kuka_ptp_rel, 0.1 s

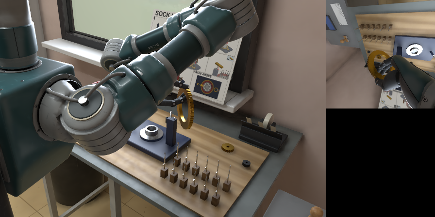R joints 122 26 -119 130 -105 105 147, 450 -168 271, 65 -76 -3, -2 3 -100, 16, tips 16 32 124, 23 63 126, 6 63 125, -10 43 56, -22 42 51. Torso joints 704. Base. Camera -275 -455 636, 79 38 -48, 45 -89 4

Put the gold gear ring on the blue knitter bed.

PTP_REL {A1 0.18, A2 -4.36, A3 0.24, A4 -1.15, A5 1.81, A6 -1.40, A7 1.72}
GRIP(0.7)
SET_middle({middle_x -0.3, middle_y 1.1, middle_z 1.2})
SET_torso({t1 1.0})
